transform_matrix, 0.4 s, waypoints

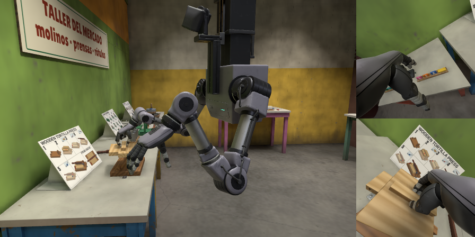R 510 -430 171, 5 0 -100, 100 -8 5, 19, tips 14 31 124, 22 65 125, 5 65 125, -12 43 55, -28 40 51. L 464 308 302, 3 -1 -100, -100 0 -3, 96, tips 15 12 123, 26 -106 124, 5 -106 125, -16 -106 122, -40 -102 103. Base. Camera 567 977 566, -28 -95 -17, -96 28 -1
right matrix: 0.076 0.996 0.045 0.510 0.997 -0.076 -0.003 -0.430 0.000 0.045 -0.999 0.171; gripper: 0.019; thumb: 0.014 0.031 0.124; index: 0.022 0.065 0.125; middle: 0.005 0.065 0.125; ring: -0.012 0.043 0.055; little: -0.028 0.040 0.051
left matrix: -0.002 -0.999 0.033 0.464 -1.000 0.002 -0.007 0.308 0.006 -0.033 -0.999 0.302; gripper: 0.096; thumb: 0.015 0.012 0.123; index: 0.026 -0.106 0.124; middle: 0.005 -0.106 0.125; ring: -0.016 -0.106 0.122; little: -0.040 -0.102 0.103
base: 0.000 0.000 0.000

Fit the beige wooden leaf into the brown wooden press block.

right matrix: 0.074 0.996 0.043 0.509 0.997 -0.074 -0.007 -0.430 -0.004 0.043 -0.999 0.172; gripper: 0.005; thumb: 0.021 0.072 0.102; index: 0.020 0.043 0.117; middle: 0.005 0.044 0.115; ring: -0.012 0.043 0.056; little: -0.027 0.040 0.051
left matrix: -0.005 -0.999 0.034 0.464 -1.000 0.004 -0.009 0.308 0.009 -0.034 -0.999 0.302; index: 0.026 -0.105 0.124
base: 0.007 0.009 -0.072
